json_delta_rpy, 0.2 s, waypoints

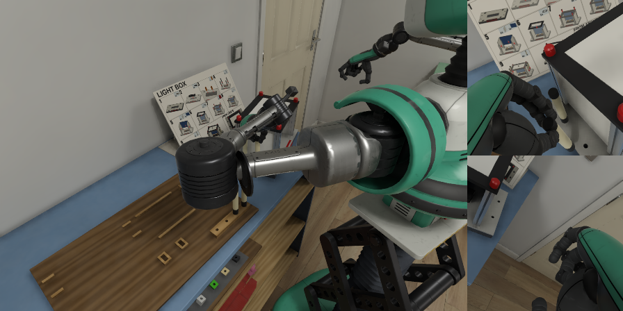R 443 -277 1141, 0 0 -100, 94 35 0, 30, tips 16 16 107, 16 78 108, 7 43 74, -10 40 66, -21 39 60. L 410 190 1054, 15 -30 -94, -93 -36 -3, 9, tips 15 -34 124, 23 -59 125, 7 -58 126, -10 -43 56, -22 -42 51. Base. Camera -204 629 1554, 69 -39 -60, -50 -87 -1

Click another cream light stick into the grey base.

{"right": {"position": {"x": -0.6, "y": 0.6, "z": -0.2}, "rotation": {"roll": -0.1, "pitch": 0.1, "yaw": 0.4}, "thumb": {"thumb_x": -0.2, "thumb_y": -0.2, "thumb_z": -0.1}, "index": {"index_x": -0.3, "index_y": 0.2, "index_z": -0.7}, "middle": {"middle_x": 0.0, "middle_y": 0.0, "middle_z": 0.1}, "ring": {"ring_x": -0.1, "ring_y": -0.3, "ring_z": -0.3}, "little": {"little_x": 0.6, "little_y": 0.5, "little_z": -0.6}}, "left": {"position": {"x": 4.7, "y": -15.4, "z": -4.3}, "rotation": {"roll": 0.0, "pitch": 0.1, "yaw": 0.7}, "grip": 0.00, "thumb": {"thumb_x": 2.1, "thumb_y": -22.0, "thumb_z": -8.1}, "index": {"index_x": -2.0, "index_y": 10.6, "index_z": -3.8}, "middle": {"middle_x": -1.4, "middle_y": 12.9, "middle_z": -6.3}, "ring": {"ring_x": -0.2, "ring_y": -0.3, "ring_z": -0.1}, "little": {"little_x": 0.6, "little_y": 0.4, "little_z": 0.8}}, "base": {"forward": 0.0, "left": -0.6, "turn_left": 0.0}}
